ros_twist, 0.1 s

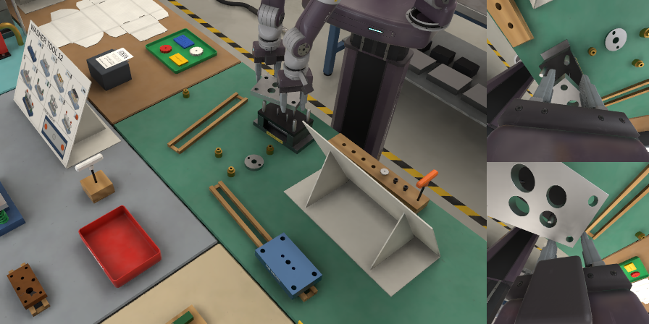R 368 -176 1011, -2 -2 -100, 68 -73 0, 49. L 444 -34 1010, -1 2 -100, 68 -73 -2, 48. Base. Camera 1436 483 1974, -55 -39 -74, -58 82 0

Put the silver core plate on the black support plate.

right_twist: {linear: {x: -0.031, y: 0.087, z: -0.007}, angular: {x: 0.00, y: 0.02, z: -0.52}}
right_gripper: {position: 0.044}
left_twist: {linear: {x: 0.029, y: 0.045, z: -0.011}, angular: {x: 0.02, y: -0.01, z: -0.51}}
left_gripper: {position: 0.044}
cmd_vel: {linear: {x: 0.000, y: 0.000}, angular: {z: 0.00}}
